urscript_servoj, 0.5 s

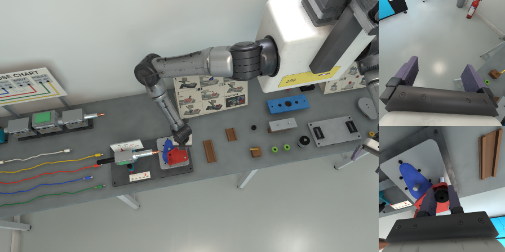R joints -52 55 -14 103 29 -39 43, 52 -459 129, 0 -1 -100, 20 98 -1, 27. L joints -22 34 1 118 67 -46 132, 372 278 320, 59 -58 -56, -73 -69 -5, 94. Torso joints 715. Base. Camera 538 -514 1411, -42 8 -91, 21 98 -1
servoj([-0.9018, 0.9657, -0.2397, 1.8016, 0.5059, -0.6812, 0.7442]) # right
rq_move(181) # right
servoj([-0.3917, 0.5915, 0.0169, 2.0604, 1.1652, -0.7986, 2.3022]) # left
rq_move(0) # left
set_torso([0.715])
set_base([0.000, 0.000, 0.0000])

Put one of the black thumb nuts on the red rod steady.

servoj([-0.9184, 0.5784, 0.1430, 1.7971, 0.5869, -0.9262, 1.4115]) # right
rq_move(254) # right
servoj([-0.3911, 0.5905, 0.0161, 2.0601, 1.1636, -0.7984, 2.3026]) # left
